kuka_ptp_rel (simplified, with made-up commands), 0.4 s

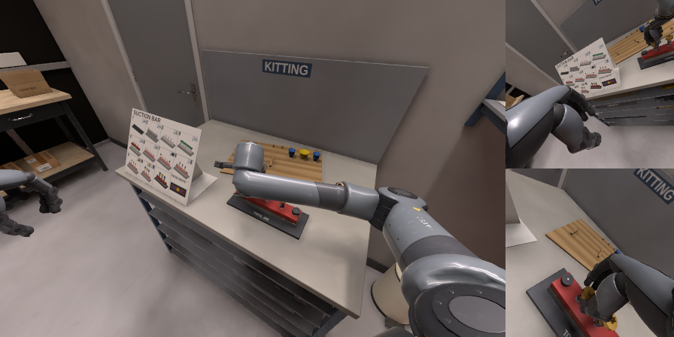R joints 48 51 -53 114 32 -99 92, 593 -165 953, 0 0 -100, 86 -52 0, 27, tips 17 25 123, 25 67 125, 6 70 124, -13 41 57. L joints 76 126 -60 142 105 -51 25, 450 301 1128, 0 0 -100, -96 29 0, 32, tips 17 -22 124, 26 -71 124, 6 -71 124, -13 -40 67. Torso joints 645. Base. Head -17 38. Camera 133 -24 1412, 75 -23 -62, -29 -96 0

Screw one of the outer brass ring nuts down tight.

R: PTP_REL {A1 -3.89, A2 13.47, A3 4.01, A4 2.89, A5 19.01, A6 33.67, A7 -46.20}
R: GRIP(30.5)
R: SET_thumb({thumb_x 0.1, thumb_y -1.1, thumb_z 0.3})
R: SET_index({index_x 0.3, index_y 2.2, index_z 0.1})
R: SET_ring({ring_x 0.1, ring_y -0.4, ring_z 3.8})
L: PTP_REL {A1 -0.13, A2 0.03, A3 -0.18, A4 -0.06, A5 -0.07, A6 0.21, A7 -0.16}
L: GRIP(32.1)
SET_torso({t1 0.9})
SET_base({forward 0.0, left 0.0, turn_left -0.05})
